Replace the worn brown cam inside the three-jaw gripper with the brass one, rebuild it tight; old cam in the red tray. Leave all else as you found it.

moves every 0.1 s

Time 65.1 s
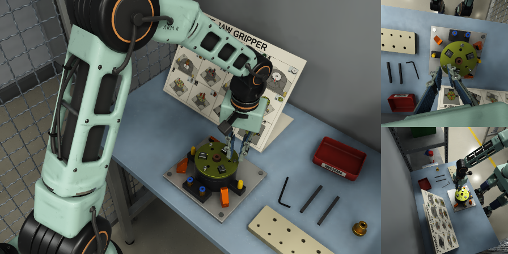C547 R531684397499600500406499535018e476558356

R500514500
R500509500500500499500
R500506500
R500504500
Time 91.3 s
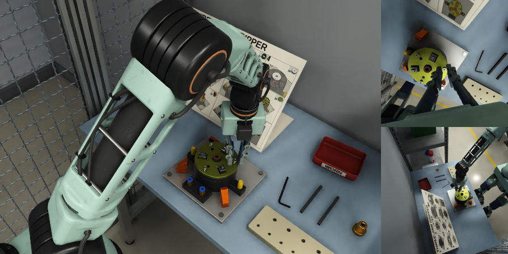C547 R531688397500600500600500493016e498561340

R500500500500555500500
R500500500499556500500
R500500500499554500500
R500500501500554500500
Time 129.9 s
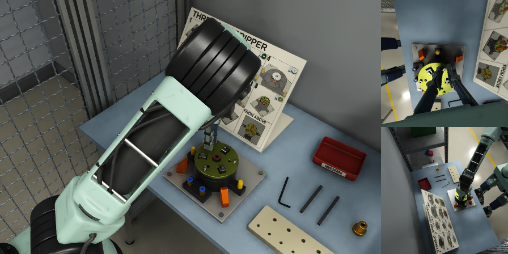C547 R515688412500600500552500586016e508568340

R500500500500555500500
R501500501500555500500
R500500500500555500500
R500500500500556500500
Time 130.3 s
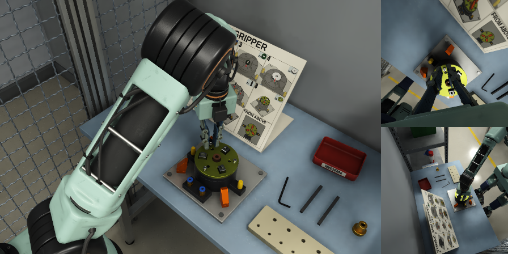C547 R516689412500600500598500519016e500564344

R500500500500555500500e486494508
R500500500499555500500
R500500500500555500500
R499500500500555500500
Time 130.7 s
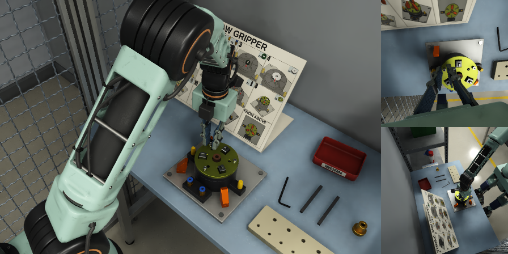C547 R516688412500600500580500440016e494562348

R499500500500555500500
R501500501500555500500
R501500500500555500500e489499507
R500500500500555500500
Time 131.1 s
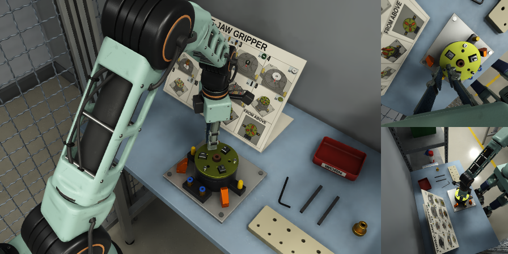C547 R516688412500600500509500400016e488561352

R500500500500555500500
R500500500499555500500
R500500500499555500500
R500500500500555499500
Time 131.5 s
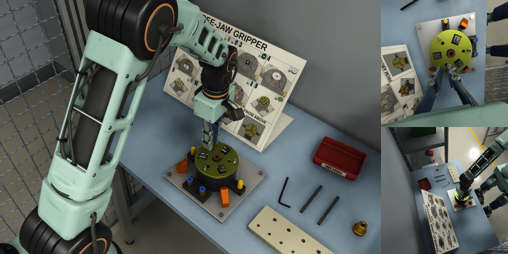C547 R516688412499600499432499427016e482560355

R500500499500555499500
R500500499500555500500e491499506
R500500500500555500500
R500500500500550500500
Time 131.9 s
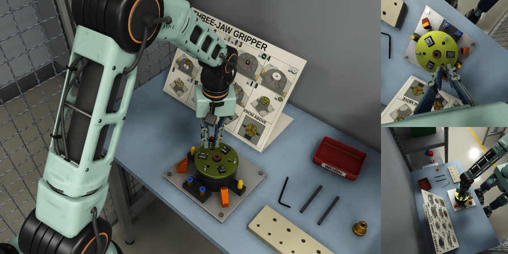C547 R516688412499600500400499499016e477560359

R500500500500530500500
R500501500
hold
hold
R500500500500500500491
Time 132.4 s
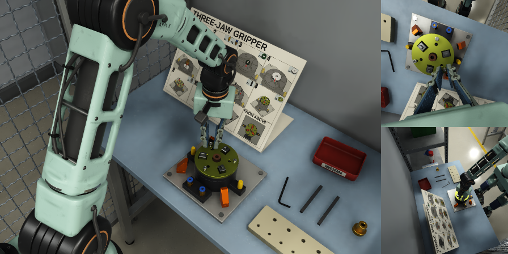C547 R516689412499600500401499517016e476560360

hold
hold
hold
R501500500500494499500
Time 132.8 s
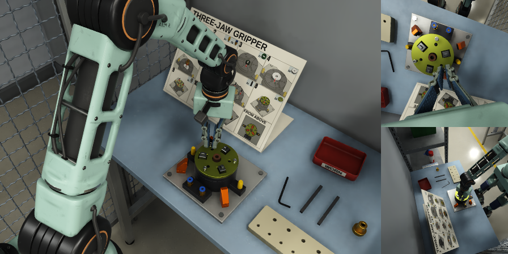C547 R516688412499600500401499517009e476560360

R501500500500474499500
R501500500500455500500
R501500500500447500500
R500500500500445500500
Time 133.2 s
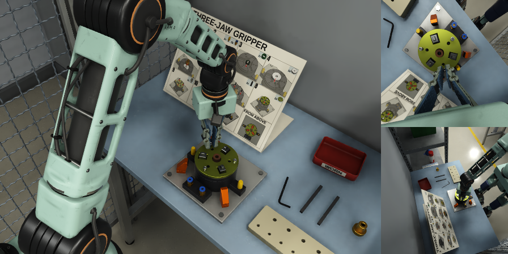C547 R516688412500600500408500462009e479560358

R500500500500444500500e515501490
R500500500500445500500
R500500500500444501500
R500500500500444501500
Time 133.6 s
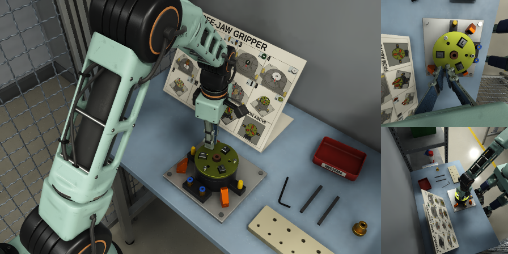C547 R516688412500600500468500405009e485560354

R500500500500445500500
R500500499500445500500
R500500499500445500500
R500500499500445500500
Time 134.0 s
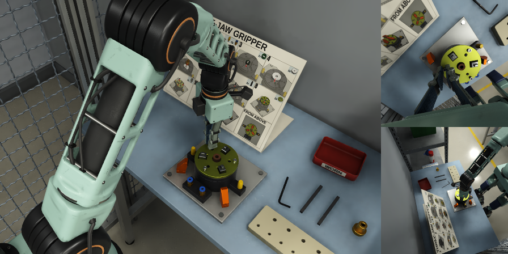C547 R516688412500600500548500412009e490561350

R500500499500444500500e517504490
R500500499499445501500
R500500499499445501500
R500500499500445500500
